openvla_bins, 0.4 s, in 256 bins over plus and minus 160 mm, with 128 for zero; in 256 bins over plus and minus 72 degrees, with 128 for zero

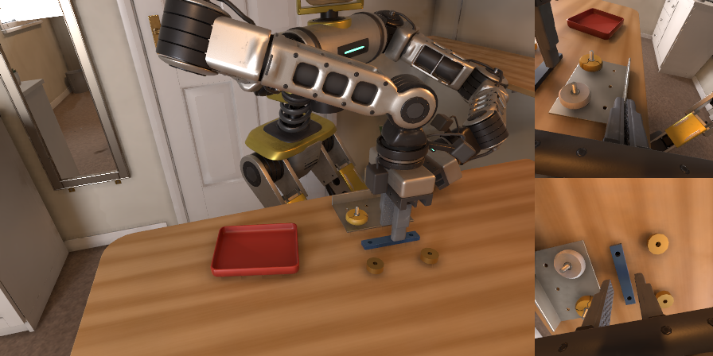R 204 77 570, 9 86 51, 15 49 -86, 30. L 236 18 691, -84 52 15, -15 -49 86, 3. Base. Camera 1189, -9 -86 -51

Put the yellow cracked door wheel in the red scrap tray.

128 126 127 128 128 128 125 128 128 128 128 128 128 1 128 128 128
